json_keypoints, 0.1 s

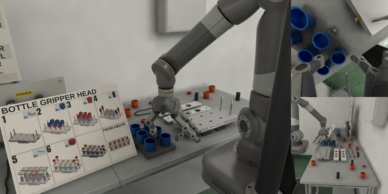R 348 161 64, 0 0 -100, -74 -67 0, 70, tips 0 -48 176, 30 125 157, 0 45 178, -30 125 157. Base. Camera -268 625 524, 80 -48 -36, -53 -85 -4
{"arm": {"points": [348.5, 160.9, 184.4, 381.4, 191.3, 64.3, 314.8, 131.3, 64.4], "thumb": [0.0, -47.9, 175.8], "index": [30.3, 124.5, 156.9], "middle": [0.0, 45.0, 177.6], "ring": [-30.3, 124.8, 156.8]}, "base": [0.0, 0.0, 0.000]}

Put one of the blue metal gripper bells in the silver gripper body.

{"arm": {"points": [347.9, 161.1, 175.9, 381.1, 191.5, 56.0, 314.4, 131.5, 55.9], "thumb": [0.0, -47.8, 175.9], "index": [30.3, 124.6, 156.8], "middle": [0.0, 45.4, 177.7], "ring": [-30.3, 124.5, 157.0]}}
